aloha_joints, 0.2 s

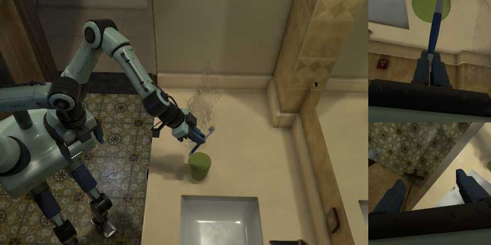R joints -48 23 2 70 -20 97 48, 294 45 1134, 0 0 -100, 0 100 0, 94. L joints 30 7 29 101 -68 47 76, 434 387 1006, 44 45 -77, -71 70 0, 10. Torso joints 280. Camera 918 -159 1961, -46 45 -77, 69 73 1
[0.520, 0.121, 0.498, 1.769, -1.192, 0.819, 1.331, 0.10, -0.833, 0.393, 0.041, 1.217, -0.356, 1.699, 0.829, 1.00, 0.280]

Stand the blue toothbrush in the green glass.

[0.474, 0.155, 0.484, 1.776, -1.417, 0.817, 1.521, 0.07, -0.833, 0.392, 0.041, 1.218, -0.356, 1.699, 0.830, 1.00, 0.280]
